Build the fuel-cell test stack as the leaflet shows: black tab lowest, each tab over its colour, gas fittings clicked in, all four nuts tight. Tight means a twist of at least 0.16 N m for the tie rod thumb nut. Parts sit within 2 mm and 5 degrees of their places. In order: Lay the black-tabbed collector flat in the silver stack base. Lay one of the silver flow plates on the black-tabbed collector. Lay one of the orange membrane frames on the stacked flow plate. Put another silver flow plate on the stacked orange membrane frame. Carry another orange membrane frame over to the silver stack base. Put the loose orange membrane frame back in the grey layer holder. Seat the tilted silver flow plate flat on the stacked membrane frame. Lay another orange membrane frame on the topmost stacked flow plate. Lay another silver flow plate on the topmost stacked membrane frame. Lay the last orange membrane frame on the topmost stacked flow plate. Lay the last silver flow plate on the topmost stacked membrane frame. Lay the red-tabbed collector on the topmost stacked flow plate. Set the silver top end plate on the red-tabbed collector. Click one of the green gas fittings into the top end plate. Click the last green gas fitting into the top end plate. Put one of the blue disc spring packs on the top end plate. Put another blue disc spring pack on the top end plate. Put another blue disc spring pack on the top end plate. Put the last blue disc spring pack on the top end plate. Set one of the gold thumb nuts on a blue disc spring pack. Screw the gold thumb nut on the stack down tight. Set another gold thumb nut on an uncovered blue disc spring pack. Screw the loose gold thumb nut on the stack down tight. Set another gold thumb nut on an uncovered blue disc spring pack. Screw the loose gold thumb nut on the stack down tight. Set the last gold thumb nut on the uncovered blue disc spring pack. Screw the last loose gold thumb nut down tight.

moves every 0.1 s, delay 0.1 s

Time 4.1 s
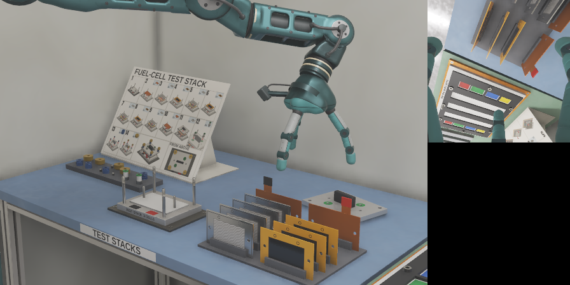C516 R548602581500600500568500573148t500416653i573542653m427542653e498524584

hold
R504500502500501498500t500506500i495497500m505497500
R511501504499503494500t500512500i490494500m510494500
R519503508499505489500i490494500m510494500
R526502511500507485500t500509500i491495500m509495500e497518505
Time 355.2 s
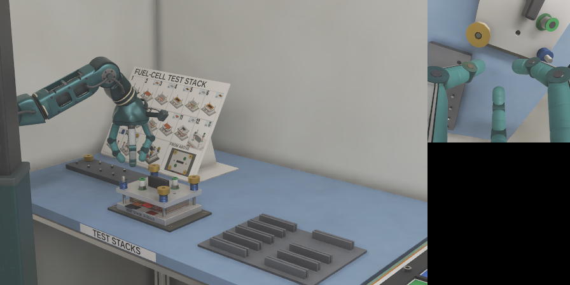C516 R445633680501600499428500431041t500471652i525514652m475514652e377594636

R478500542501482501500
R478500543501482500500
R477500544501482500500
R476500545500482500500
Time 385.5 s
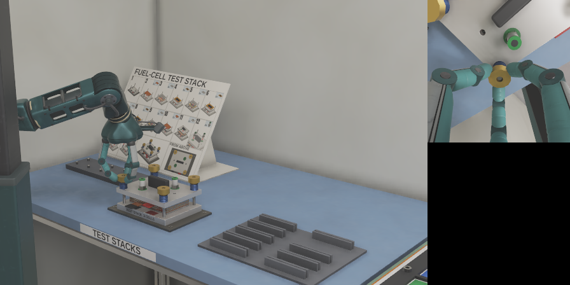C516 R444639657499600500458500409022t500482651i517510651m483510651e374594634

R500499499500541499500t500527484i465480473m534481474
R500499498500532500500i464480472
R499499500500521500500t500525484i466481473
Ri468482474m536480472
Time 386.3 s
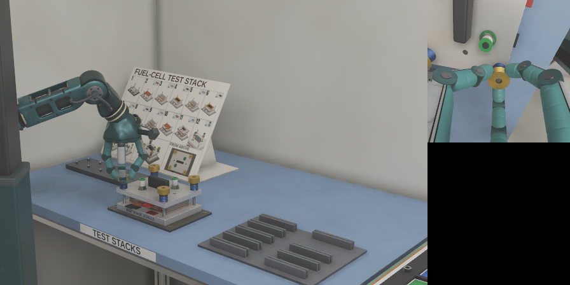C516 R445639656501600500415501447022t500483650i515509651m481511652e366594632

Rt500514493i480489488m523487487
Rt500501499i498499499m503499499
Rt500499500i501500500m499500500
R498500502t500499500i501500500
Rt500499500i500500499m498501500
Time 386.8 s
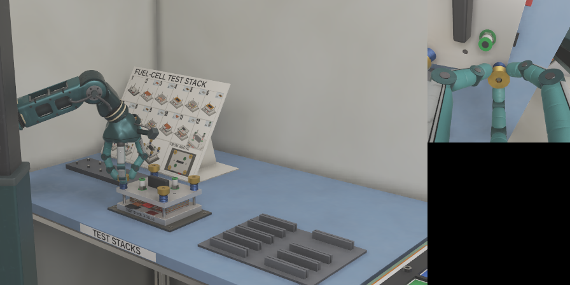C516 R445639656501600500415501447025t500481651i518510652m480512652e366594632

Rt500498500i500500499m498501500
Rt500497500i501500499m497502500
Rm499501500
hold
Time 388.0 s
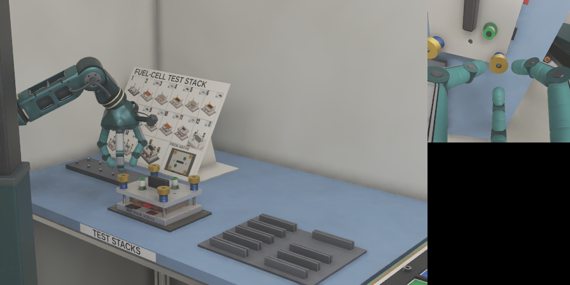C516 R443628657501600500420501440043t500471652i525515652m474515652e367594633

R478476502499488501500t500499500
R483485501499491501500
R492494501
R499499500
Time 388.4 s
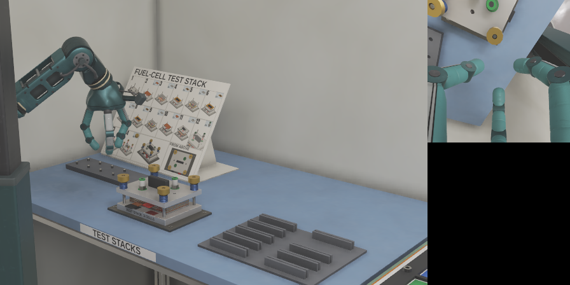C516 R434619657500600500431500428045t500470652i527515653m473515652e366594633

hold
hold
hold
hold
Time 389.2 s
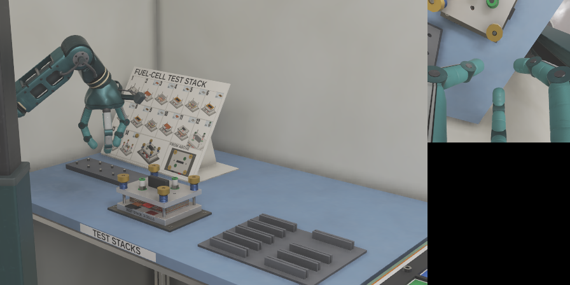C516 R434619657500600500431500428045t500469652i527515653m473515652e366594633

hold
hold
hold
hold
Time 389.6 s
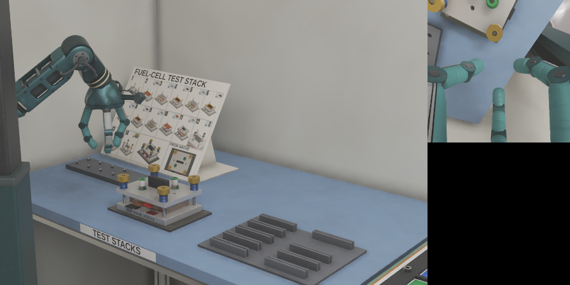C516 R434619657500600500431500428045t500469652i527515653m473515652e366594633

done
